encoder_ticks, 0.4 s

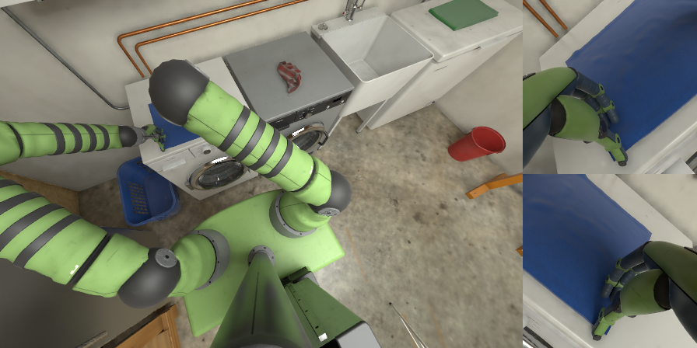R joints -57 68 -53 113 -52 -22 77, 624 -45 17, -2 0 -100, 98 19 -2, 36, tips 15 15 147, 23 66 144, 6 66 143. L joints 21 42 18 116 -133 20 99, 628 232 18, -2 1 -100, -97 23 2, 36, tips 15 -15 146, 23 -67 144, 6 -66 144. Torso joints 525. Camera 24 -22 762, 33 -15 -93, -42 -91 0
1404,2820,1444,3330,1460,1795,2919,36,15,15,147,23,66,144,6,66,143,2288,2523,2254,3369,537,2270,3175,36,15,-15,146,23,-67,144,6,-66,144,525

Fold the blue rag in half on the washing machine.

1405,2821,1445,3329,1460,1795,2919,25,15,21,147,23,60,144,6,60,143,2289,2523,2254,3369,536,2270,3175,23,15,-22,147,23,-59,144,6,-58,144,525
